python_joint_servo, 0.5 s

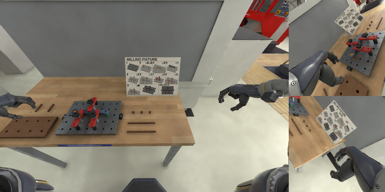R joints 76 61 -43 98 75 -101 -21, 433 -396 1093, 0 0 -100, 90 44 0, 41, tips 15 19 124, 24 74 125, 7 75 126, -10 40 66, -21 39 60. L joints 90 82 -76 50 124 -81 -75, 426 590 1050, 19 -13 -97, -82 53 -23, 51, tips 15 -14 124, 24 -80 125, 6 -80 125, -10 -40 66, -21 -39 60. Torso joints 617. Base. Head 0 46. Camera 113 0 1480, 70 0 -72, 0 -100 0
right.servo_j([1.322, 1.073, -0.746, 1.708, 1.316, -1.765, -0.370])
right.gripper.move(0.041)
right.move_thumb(0.015, 0.019, 0.124)
right.move_index(0.024, 0.074, 0.125)
right.move_middle(0.007, 0.075, 0.126)
right.move_ring(-0.010, 0.040, 0.066)
right.move_little(-0.021, 0.039, 0.060)
left.servo_j([1.565, 1.436, -1.333, 0.877, 2.160, -1.418, -1.315])
left.gripper.move(0.051)
left.move_thumb(0.015, -0.014, 0.124)
left.move_index(0.024, -0.080, 0.125)
left.move_middle(0.006, -0.080, 0.125)
left.move_ring(-0.010, -0.040, 0.066)
left.move_little(-0.021, -0.039, 0.060)
torso.move(0.617)
base.move(0.000, 0.000, 0.000)
head.move(-0.003, 0.798)

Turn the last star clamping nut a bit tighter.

right.move_thumb(0.016, 0.019, 0.124)
right.move_ring(-0.010, 0.040, 0.065)
left.servo_j([1.556, 1.446, -1.294, 0.739, 2.164, -1.498, -1.394])
left.move_index(0.024, -0.079, 0.125)
